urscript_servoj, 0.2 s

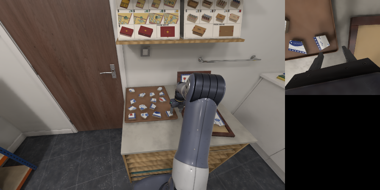R joints 18 43 76 0 62 -24, 541 -161 886, -1 -1 -100, 9 -100 1, 64. Torso joints 455. Base. Camera 26 145 1492, 77 -7 -63, -10 -100 0
servoj([0.3210, 0.7509, 1.3184, -0.0083, 1.0764, -0.4109])
rq_move(107)
set_torso([0.455])
set_base([0.000, 0.000, 0.0000])

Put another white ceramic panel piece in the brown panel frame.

servoj([0.2860, 0.7636, 1.3188, 0.0030, 1.0573, -0.3987])
